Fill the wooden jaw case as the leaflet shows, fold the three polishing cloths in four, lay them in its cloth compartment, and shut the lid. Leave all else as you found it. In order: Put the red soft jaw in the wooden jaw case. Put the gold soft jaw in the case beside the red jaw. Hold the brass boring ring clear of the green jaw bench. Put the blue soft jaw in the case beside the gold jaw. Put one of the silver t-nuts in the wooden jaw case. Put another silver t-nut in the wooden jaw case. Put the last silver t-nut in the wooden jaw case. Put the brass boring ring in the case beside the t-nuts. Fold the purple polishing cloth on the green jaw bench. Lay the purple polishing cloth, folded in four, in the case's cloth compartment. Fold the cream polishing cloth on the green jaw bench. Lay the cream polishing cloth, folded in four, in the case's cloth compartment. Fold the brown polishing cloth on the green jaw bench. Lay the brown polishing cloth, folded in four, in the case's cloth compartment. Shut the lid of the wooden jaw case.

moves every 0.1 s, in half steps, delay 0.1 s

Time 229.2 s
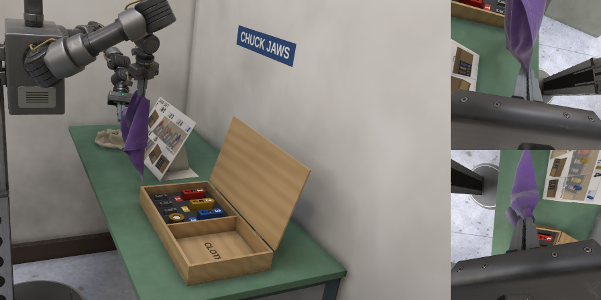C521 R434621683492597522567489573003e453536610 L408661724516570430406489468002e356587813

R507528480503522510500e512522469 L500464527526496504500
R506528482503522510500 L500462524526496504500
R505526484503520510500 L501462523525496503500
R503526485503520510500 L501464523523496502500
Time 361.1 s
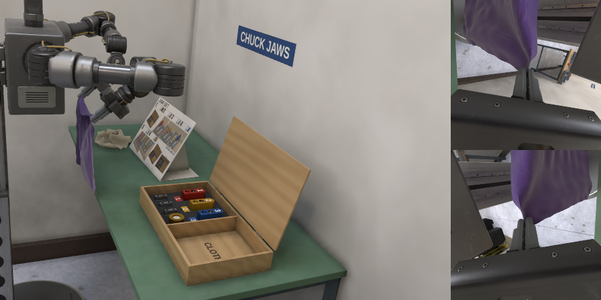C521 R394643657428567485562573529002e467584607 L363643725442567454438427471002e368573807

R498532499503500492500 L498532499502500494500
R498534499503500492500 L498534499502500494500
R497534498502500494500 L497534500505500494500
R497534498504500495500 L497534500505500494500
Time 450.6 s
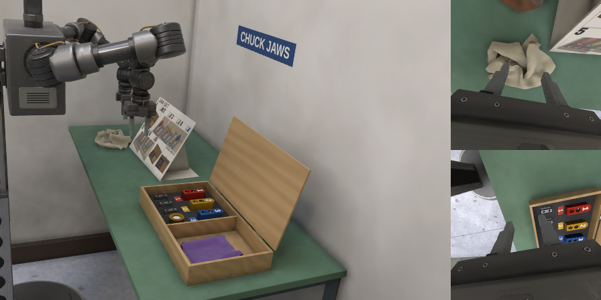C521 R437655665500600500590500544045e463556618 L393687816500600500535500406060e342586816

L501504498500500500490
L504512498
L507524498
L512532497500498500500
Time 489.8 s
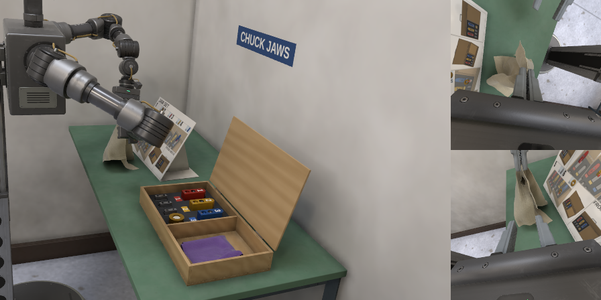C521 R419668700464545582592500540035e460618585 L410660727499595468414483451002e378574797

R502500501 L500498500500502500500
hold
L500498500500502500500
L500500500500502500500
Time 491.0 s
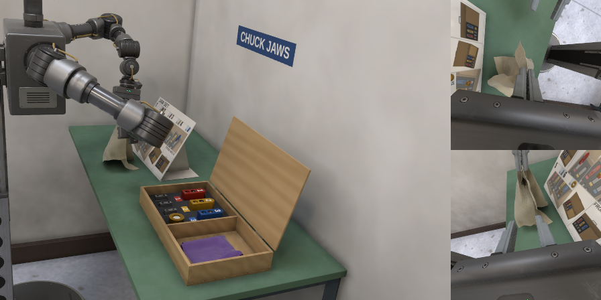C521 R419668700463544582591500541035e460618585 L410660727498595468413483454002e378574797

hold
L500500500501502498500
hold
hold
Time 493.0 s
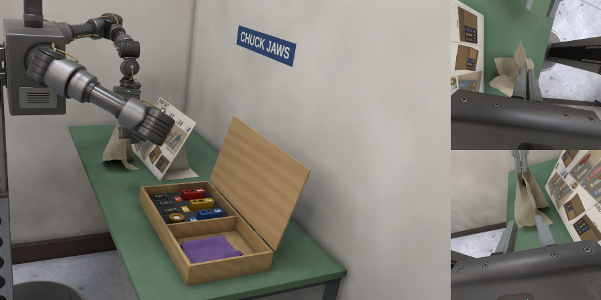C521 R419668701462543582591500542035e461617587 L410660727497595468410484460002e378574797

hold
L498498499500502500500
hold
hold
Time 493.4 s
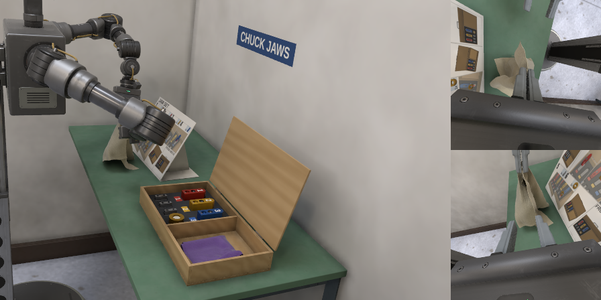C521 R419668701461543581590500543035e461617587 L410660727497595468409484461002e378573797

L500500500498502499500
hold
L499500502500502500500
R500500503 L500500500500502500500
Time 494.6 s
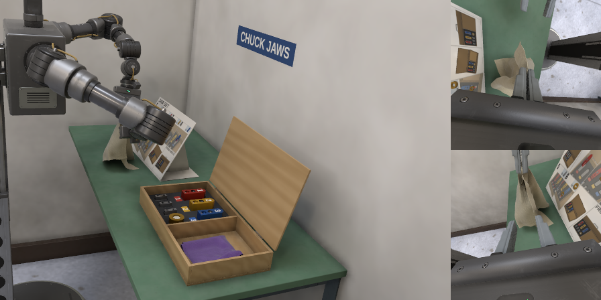C521 R419668702461543581590500544035e461616587 L410660727496594467408484464002e378574797

hold
hold
R498500499
R498502496502500501500 L499498502501502498500
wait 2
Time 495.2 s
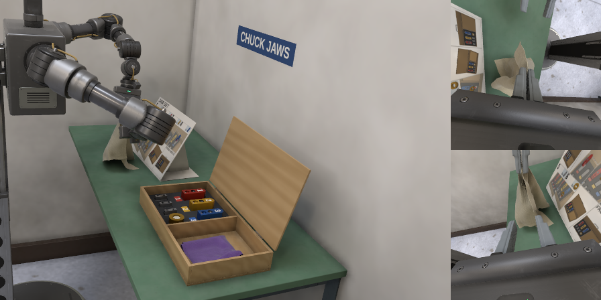C521 R419668702460543581590500544035e461617587 L410660727496595468408484465002e378573797

L500500500500502500500
hold
R499500502 L500500500500502500500
hold
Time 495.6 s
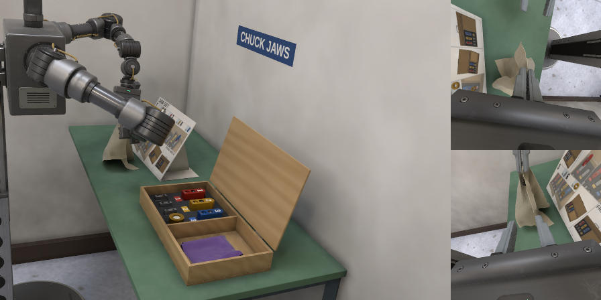C521 R419669701460543581590500544035e461617587 L410660727496595468407485466002e378573797

L500500500500502500500
R500498500
R500498500500498500500 L500500500500502500500
L498500499500502500500
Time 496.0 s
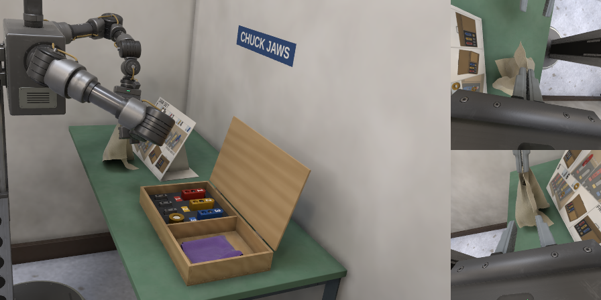C521 R419669701460543581590500544035e461617587 L410660727496595468407485467002e379573797

R500500503
L500500500500502500500
hold
L500500500500502500500
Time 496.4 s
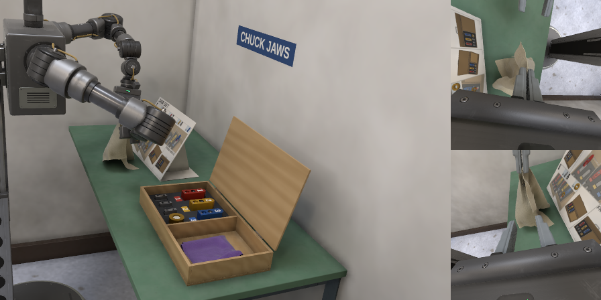C521 R419668702460543581590500544035e461617588 L410660727495595468407485468002e379573796

L498500499500502500500
hold
L499498502500502500500
hold
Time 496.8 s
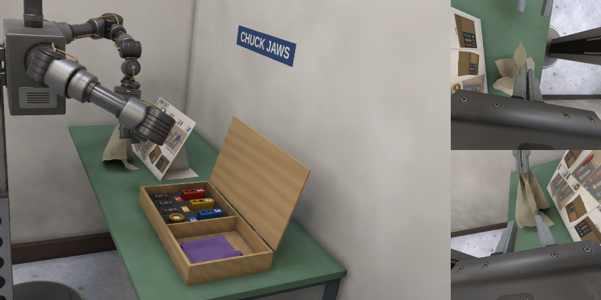C521 R419668702460543581590500544035e461617588 L410660727495595468406485469002e379573796

L500500500498502499500
R499500502 L500500500498502499500
R500500503502498501500 L500500500500504500500
hold
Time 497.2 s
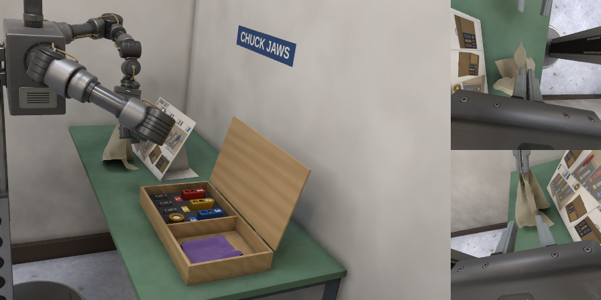C521 R419668702460543581590500544035e461617588 L410660727495594467406485470002e379573797

hold
L498500499500502500500
hold
hold
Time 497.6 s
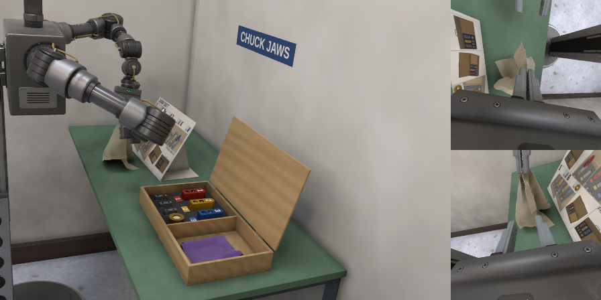C521 R419668702459542581589501545035e461617588 L410660727494595468405485471002e379573796

L500500500498502499500
hold
L500500500501502498500
hold
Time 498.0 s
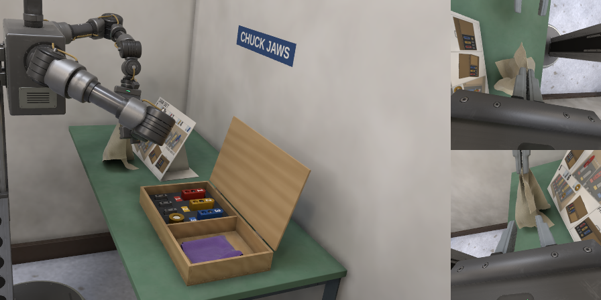C521 R419668702459542581589501545035e461617588 L410660727494594467405485473002e379573796

R499500502 L500500500500502500500
R499498502500498500500 L500500500500502500500
hold
L500500500500502500500
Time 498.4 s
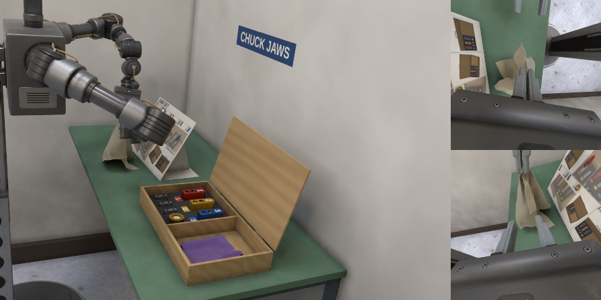C521 R419668702458542581589501545035e461617588 L410660727494594468405485474002e379573796

hold
L498498499500502500500
R502500501 L498498499500502500500
hold
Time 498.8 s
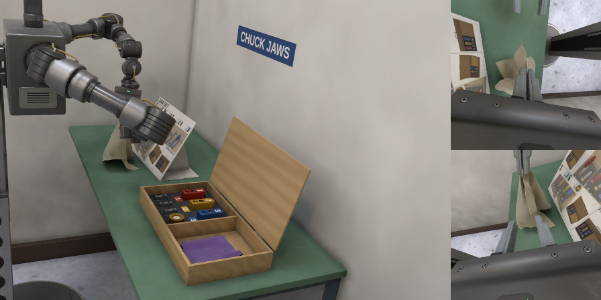C521 R419668702458542581589501546035e461617589 L410660727494594468404485475002e379573796

L500500500500502500500
hold
L499500502500504500500
R500500500501498498500
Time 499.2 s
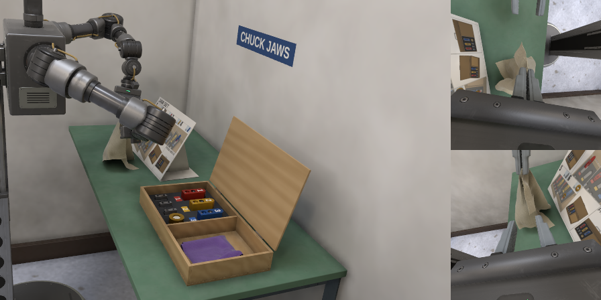C521 R419668703458542581589501546035e461617589 L410660727494595468404485476002e379573796

hold
L500500500
R499500502 L500500500498502499500
hold
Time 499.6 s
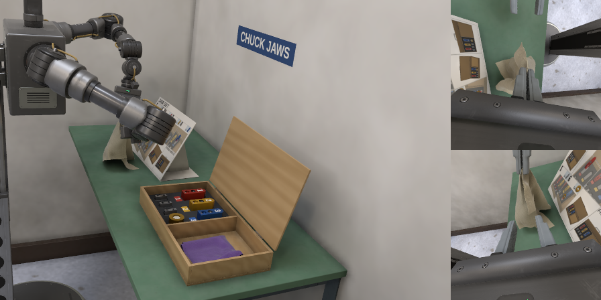C521 R419668703458542580588500547035e461617589 L409660727493594468404485477002e379573796

L500500500500502500500
L498500499500502500500
hold
L498500499500502500500
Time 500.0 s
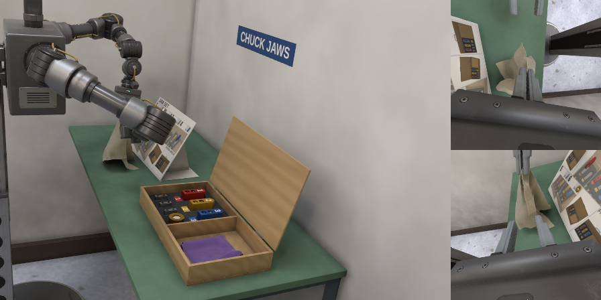C521 R419668703458542580588500547035e461617589 L410660727493594468403485478002e379573796

L500500500500502500500
hold
L500498500501502498500
R499500502502498501500
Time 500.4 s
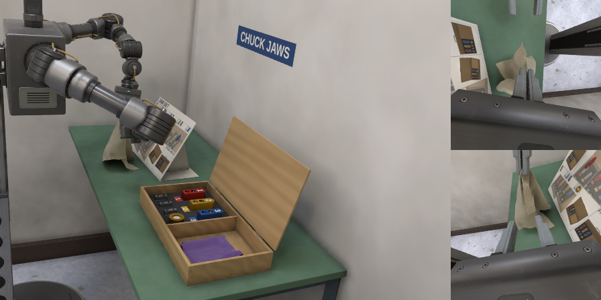C521 R419668703458542580588500547035e461617589 L410660727493594468403486479002e379573796

L500498500500504500500
L500500500
R502498501
L500500500500502500500
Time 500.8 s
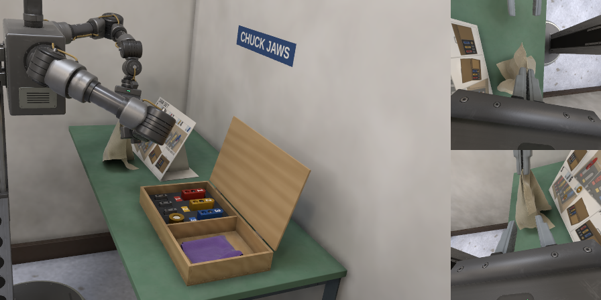C521 R419668703457541580588500548035e461617589 L410660727492594468403486481002e379573796

L500500500
hold
L498500499500502500500
hold
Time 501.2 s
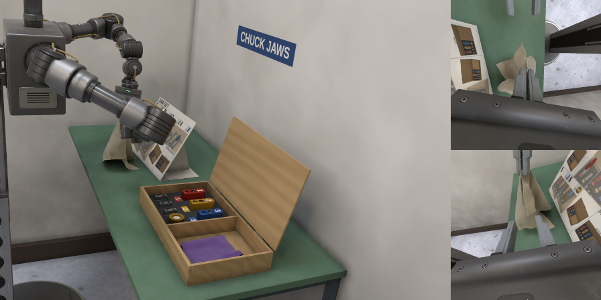C521 R419668703457541580588500548035e461617589 L410660727492594468403486482002e380573796

hold
L499500502500502500500
hold
R499500502 L500500500500502497500
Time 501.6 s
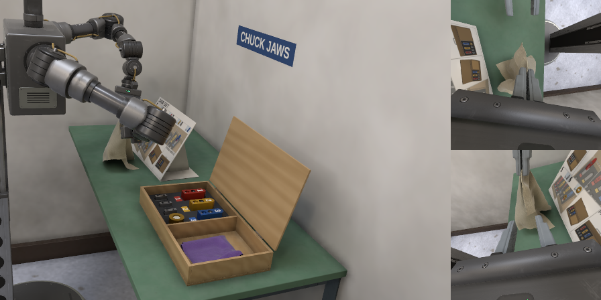C521 R419668703457541580588500548035e461617589 L409660727492594468402486483002e380573795

hold
hold
hold
hold
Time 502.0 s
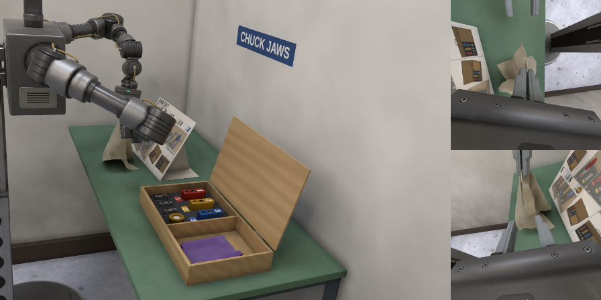C521 R419668703457541580588500548035e461617590 L409660727493594468402487484002e379573796

R500500497500498500500 L502500501500502503500
hold
L502498501500502503500
L502498501500502500500
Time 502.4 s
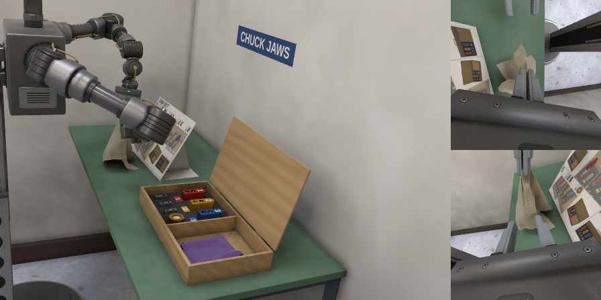C521 R419668703456541580588500548035e461617590 L410660727491594468402486485002e380573795

hold
L500500500500502500500
R499500502 L500500500500502500500
hold
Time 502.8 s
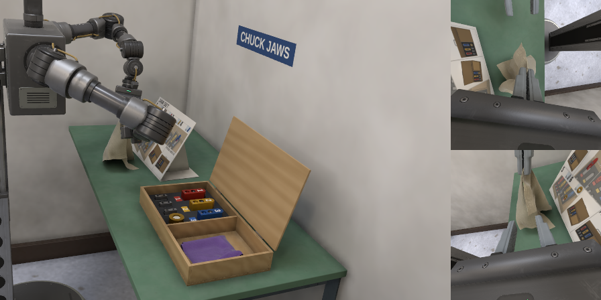C521 R419668703456541580588500548035e461617590 L410660727491594468402486486002e380573795

L498500499500502500500
hold
R500500500500498500500 L498500499500502500500
L500500500500502500500
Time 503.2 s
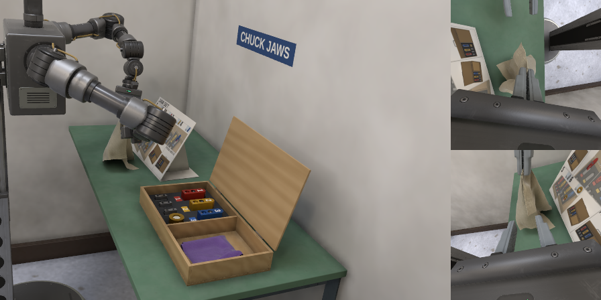C521 R419668703456541580588500548035e461617590 L410660727490594468402486487002e380573795

Le501492498
L500500500500502500500
L500498500498504499500
hold
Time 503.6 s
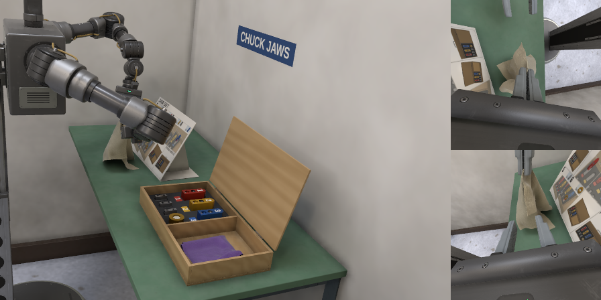C521 R419668703455541580587500549035e462617590 L410660727490594468402486488002e380572795

hold
L500500500500502500500
hold
R500500500
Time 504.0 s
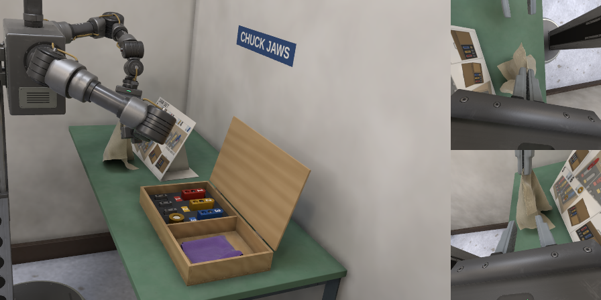C521 R419668703455541580587500549035e462617590 L410660727490594468402486490002e380572795

L498500499500502500500
hold
L497500500500502500500
L499500502500502500500
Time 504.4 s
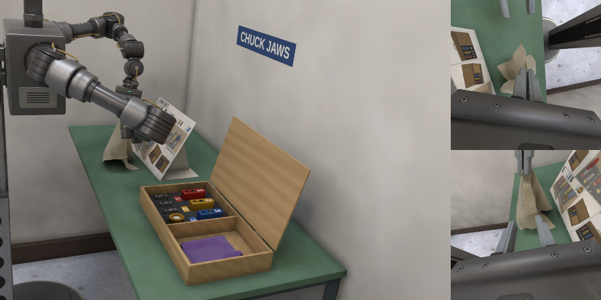C521 R419668703455541580587500549035e461617590 L410660727490594468401486491002e380572795

hold
L500500500500502500500
hold
R499500502 L500500500500502500500
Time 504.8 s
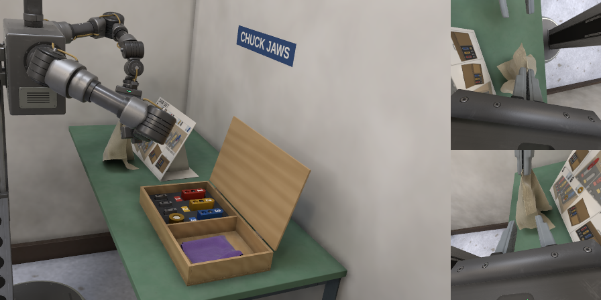C521 R419668703455541580587500549035e461617590 L410660727489594468401486492002e380572795

hold
L500500500500502500500
R500500500500498500500 L500500500501502498500
hold
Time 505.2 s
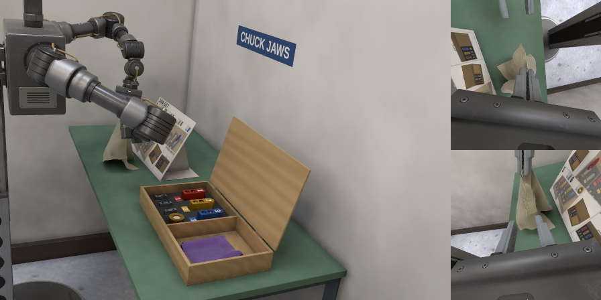C521 R419668704455541580587500549035e462617590 L410660727489594468401486493002e381572794

L500498500500502500500
R500500500
L500500500500504500500
hold
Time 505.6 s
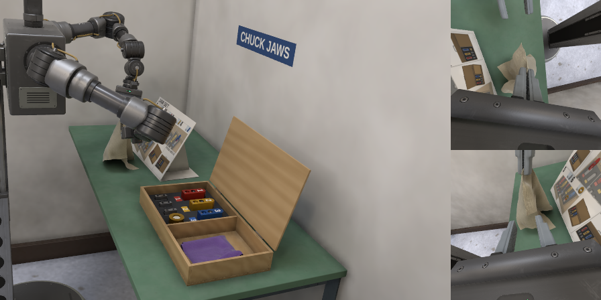C521 R419669704454541579587500550035e462617590 L410660727489594468401486494002e381571794

hold
hold
L498498499498502499500
hold
hold
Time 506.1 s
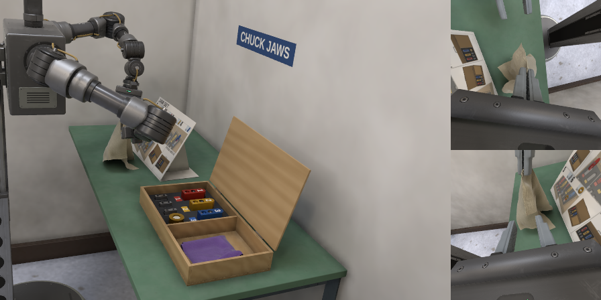C521 R419669704454541579587500550035e462617591 L410660727489594468401487496002e381571794

L500500500500502500500
hold
R500500500 L500500500500502500500
L500500500500502500500
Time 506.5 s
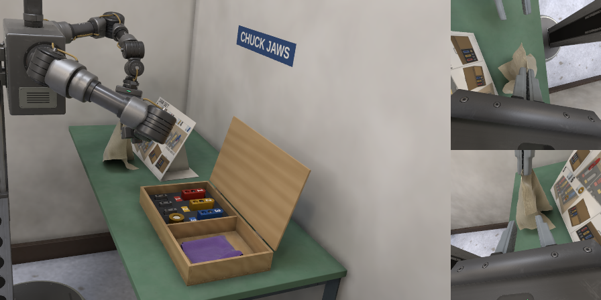C521 R419669704454541579587500550035e462617591 L410660727488594468401487497002e381571794

hold
R499500502 L499500502500502500500
L499500502500502500500
hold
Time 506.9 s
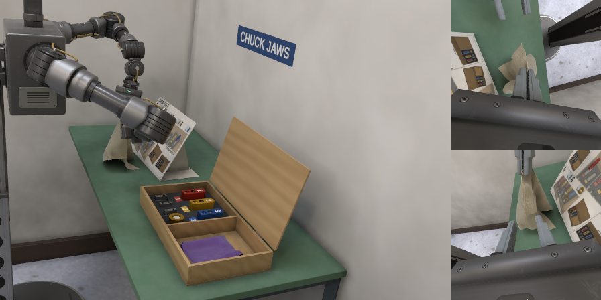C521 R419669704454541579587500550035e462617591 L410660727488594468401487498002e381571794

L498500499500502500500
hold
L498500499500504500500
L500498500
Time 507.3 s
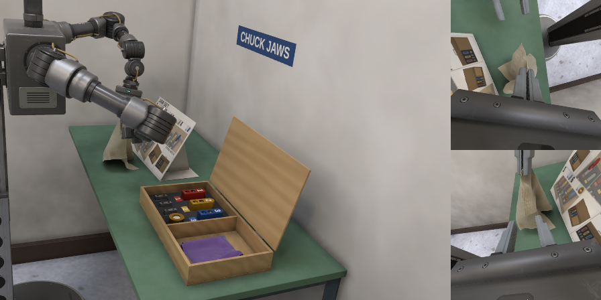C521 R419669704454541579587500550035e462617591 L410660727488594468401487499002e381571794

hold
L500500500500502500500
L500500500
hold
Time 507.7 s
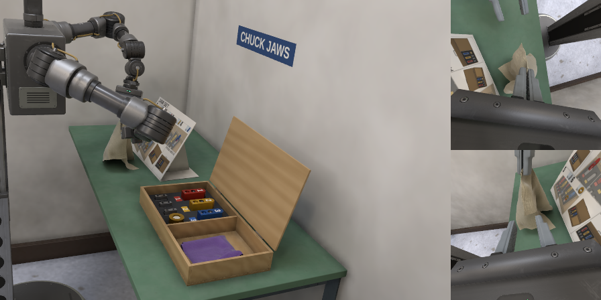C521 R419669704454541579587500550035e462617591 L410660727487594469401487501002e381571794

L500500500500502500500
hold
hold
L500500500500502500500
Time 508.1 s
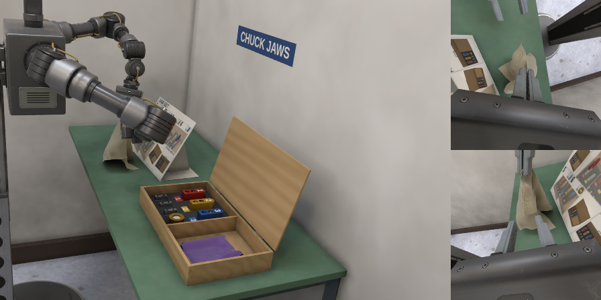C521 R419669704454541579587500550035e462617591 L410660727487594469401487502002e382571793

hold
hold
L498498499500502497500
hold
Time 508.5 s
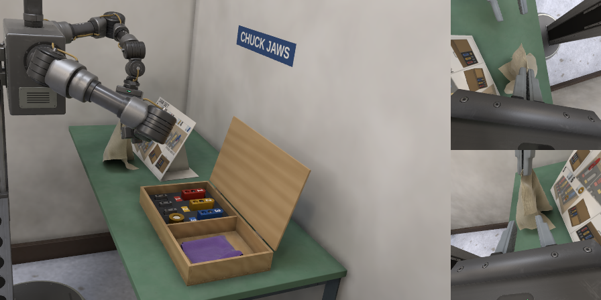C521 R419669704454541579587500550035e462617591 L410660727487594469401487503002e382571793

L499498502500502500500
L499500502
hold
hold
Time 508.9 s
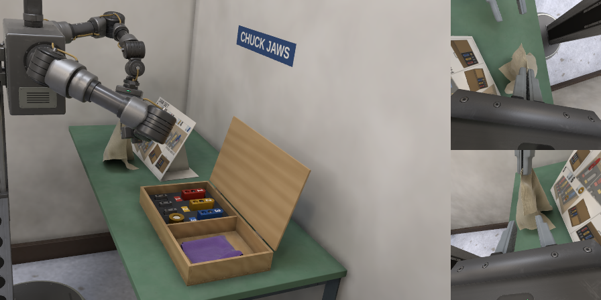C521 R419669704455541579587500550035e462617591 L409660727487594469401487504002e382571793

hold
hold
hold
hold
hold
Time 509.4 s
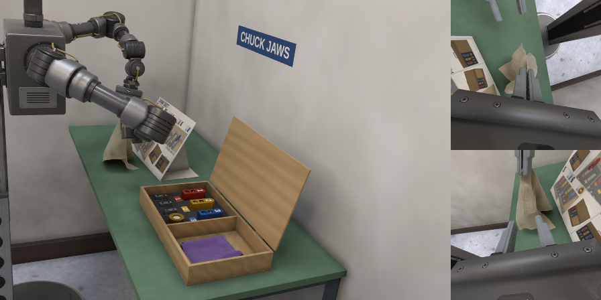C521 R419669704454541579587500550035e462617591 L409660727487594469401487504002e382571793

R500500500500502500505
R499500502500504500500
R495502504499508502500
R492502507499512502500
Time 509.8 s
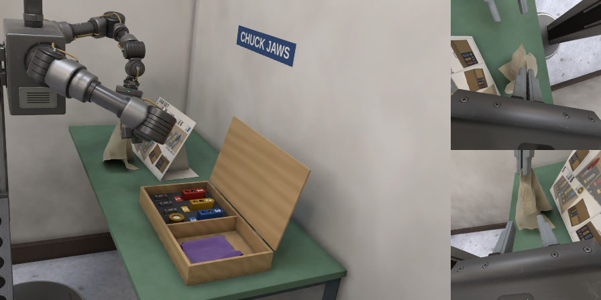C521 R419669704455541580587500549040e461617591 L409660727487594469401487504002e382571793

R491504508498516499500
R490504510498520499500
R490506510498522499500
R487506510497522500500
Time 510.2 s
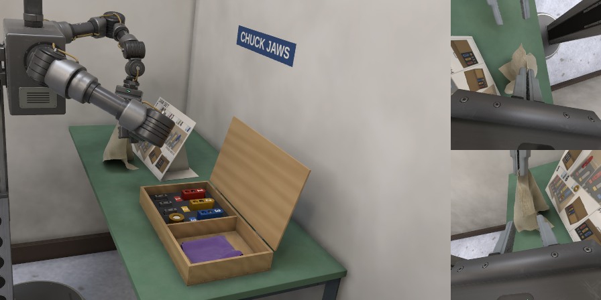C521 R418669705463542583591500541040e460620590 L409660727487594469401487504002e382571793

R487506510498522499500
R487506510498522499500
R490508510498522499500
R491506508497522500500
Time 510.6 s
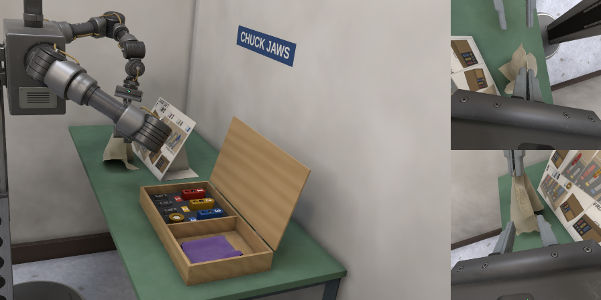C521 R416670707475543587596501527040e458625591 L409660727487594469401487504002e382571793

R491506508497522500500
R488506509498522499500
R489506512498520499500
R489506512498518499500
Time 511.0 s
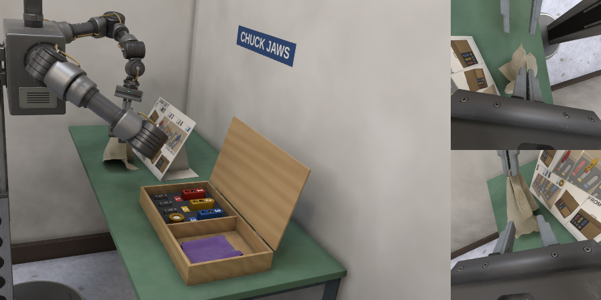C521 R414672709488544589599501514040e455631592 L409660727487594469401487504002e382571793

R492508514498516499500
R493510515498512499500
R498510519
R499510522
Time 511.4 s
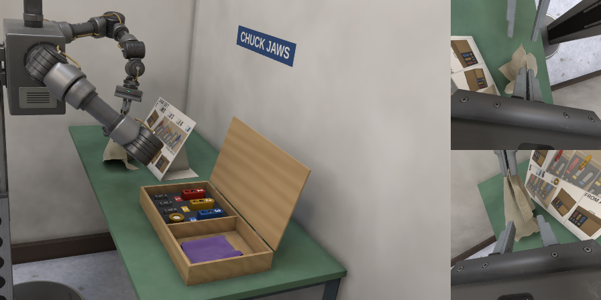C521 R412673712498546589600500503040e451639596 L409660727487594469401487504002e382571793

R500510523
R499510522
R499510522
R500512520
